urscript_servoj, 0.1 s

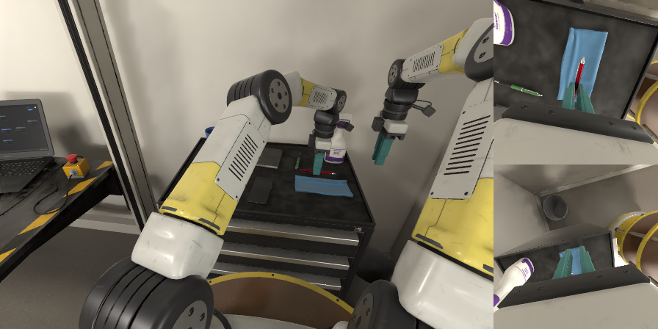R joints 24 35 19 78 -22 68 -90, 660 -311 165, 0 0 -100, -100 0 0, 18. L joints -18 62 18 54 -25 71 -56, 708 -137 71, 0 0 -100, -100 5 0, 8. Camera -46 11 572, 83 12 -55, 15 -99 0
servoj([0.4220, 0.6148, 0.3373, 1.3689, -0.3821, 1.1826, -1.5663]) # right
rq_move(212) # right
servoj([-0.3166, 1.0838, 0.3148, 0.9464, -0.4433, 1.2420, -0.9771]) # left
rq_move(237) # left

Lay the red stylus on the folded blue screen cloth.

servoj([-0.3619, 1.1269, 0.3048, 0.9110, -0.4392, 1.2374, -0.9203]) # left
rq_move(244) # left
